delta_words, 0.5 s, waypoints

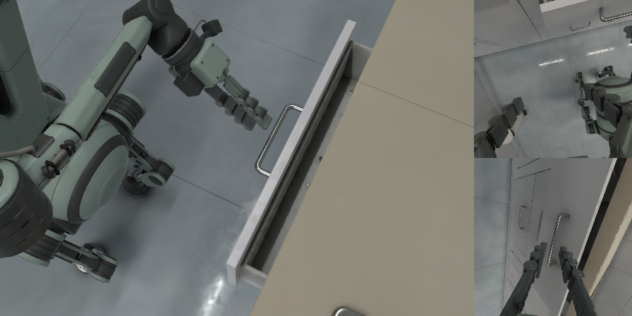R 22 740 392, 63 71 -31, 64 -71 -31, 28. L 45 622 669, 0 100 0, -44 0 -90, 116. Camera 1486, -1 92 40, 100 1 0

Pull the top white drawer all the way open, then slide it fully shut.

R right 28 down 34 near 13 tipaway 0 L right 0
